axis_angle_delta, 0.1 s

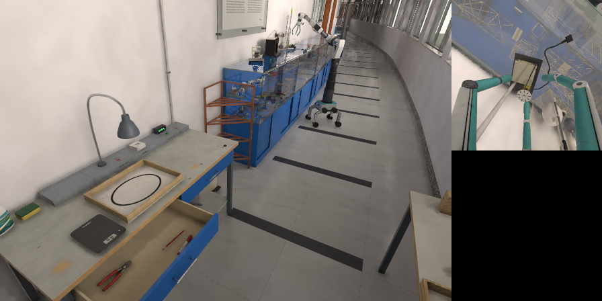R 565 -469 1428, 12 -17 -98, 44 89 -10, 76, tips 0 -44 200, 38 22 199, -38 22 199. Base. Camera 2048 4100 1778, -6 -87 -49, -100 7 1

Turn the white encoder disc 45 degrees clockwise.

position: 2.0 0.3 -0.3; rotation: -0.18 -0.42 -0.89 2.7; gripper: 7.6; thumb: 0.0 0.0 0.0; index: 0.0 0.0 0.0; middle: 0.0 0.0 0.0
